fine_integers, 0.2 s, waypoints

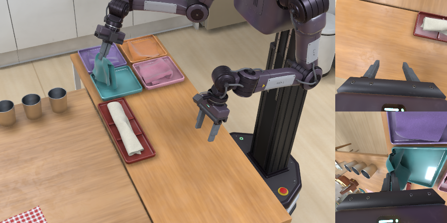R 582 -319 125, 48 26 -84, -87 7 -48, 3. L 411 245 145, 27 7 -96, 10 -99 -4, 66. Base. Camera 1067 1300 1339, -33 -67 -67, -91 42 3
58198,-31869,12539,-18204,18220,-2161,264,41122,24459,14474,-30509,-1510,-4328,6605,0,0,0

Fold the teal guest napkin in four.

60165,-32820,14032,-18213,18172,-1511,405,41136,24467,14456,-30524,-1514,-4323,6605,-8,0,1
